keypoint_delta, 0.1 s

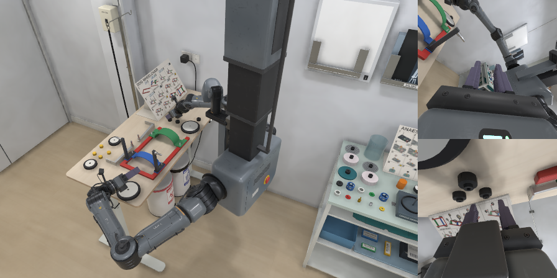R -274 1291 1728, -53 70 48, -68 -1 -73, 48. L -358 1093 1017, 69 1 72, 46 -78 -43, 31. Base. Camera 2228, 0 66 75, 100 1 0

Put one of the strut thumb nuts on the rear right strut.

R497507501504499502503500503 L500500500
